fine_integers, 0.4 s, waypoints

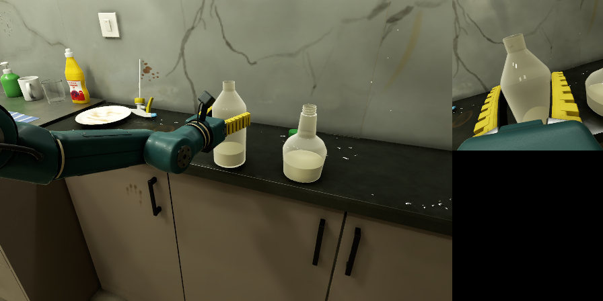R 508 -110 139, 100 -10 0, -10 -100 0, 79. Camera -112 -379 391, 81 37 -46, 40 -91 -2
50752,-10975,13865,21753,-1030,21654,7850

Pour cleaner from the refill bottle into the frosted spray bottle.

50904,-11077,17826,21699,-1044,21719,6882
